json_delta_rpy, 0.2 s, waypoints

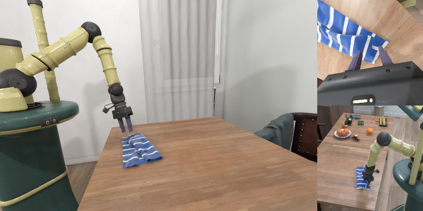R 274 345 59, 24 1 -97, -97 -3 -24, 48. Camera 847 -145 339, -57 80 -21, 82 57 -5

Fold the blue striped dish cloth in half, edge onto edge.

{"arm": {"position": {"x": 2.4, "y": 2.2, "z": 0.0}, "rotation": {"roll": -0.2, "pitch": 7.0, "yaw": 0.0}}}
